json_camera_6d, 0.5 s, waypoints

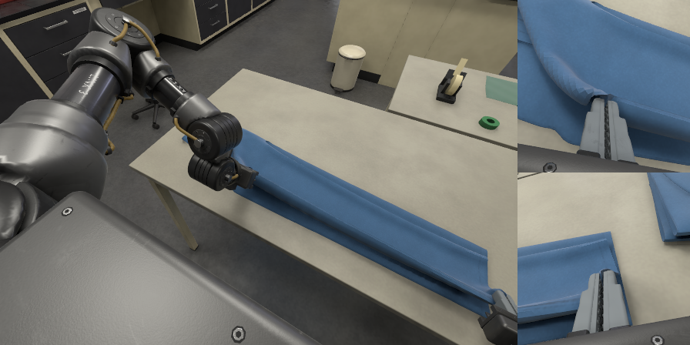R 506 263 493, 44 -29 85, 86 40 -31, 3. L -32 2 693, 31 4 95, 87 40 -30, 2. Base. Head 30 52. Camera 625, 0 -62 -79
{"right": {"position": [0.506, 0.263, 0.493], "rotation": [0.249, -0.872, -0.422, 0.862, 0.398, -0.314], "gripper": 0.003}, "left": {"position": [-0.032, 0.002, 0.693], "rotation": [0.389, -0.917, -0.090, 0.866, 0.397, -0.304], "gripper": 0.002}, "base": [0.000, 0.000, 0.000], "head": [0.523, 0.906]}

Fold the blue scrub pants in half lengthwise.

{"right": {"position": [0.500, 0.295, 0.510], "rotation": [0.248, -0.871, -0.424, 0.860, 0.400, -0.317], "gripper": 0.003}, "left": {"position": [-0.043, 0.036, 0.708], "rotation": [0.318, -0.909, -0.268, 0.870, 0.392, -0.300], "gripper": 0.000}, "base": [0.000, 0.000, 0.000], "head": [0.523, 0.906]}
